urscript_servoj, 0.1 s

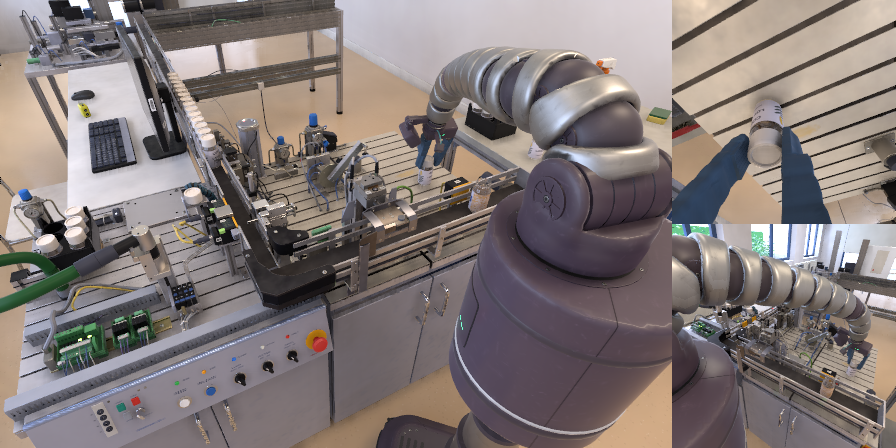R joints 57 35 9 2 11 17 -19, 314 -736 866, 16 -27 -95, 87 50 0, 42. Torso joints 405. Camera 219 498 1604, 24 -73 -64, -95 -31 -1
servoj([1.0031, 0.6024, 0.1514, 0.0430, 0.1920, 0.2882, -0.3397])
rq_move(162)
set_torso([0.405])

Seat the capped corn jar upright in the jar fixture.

servoj([0.9902, 0.5709, 0.1631, 0.0748, 0.1699, 0.2784, -0.3523])
rq_move(183)
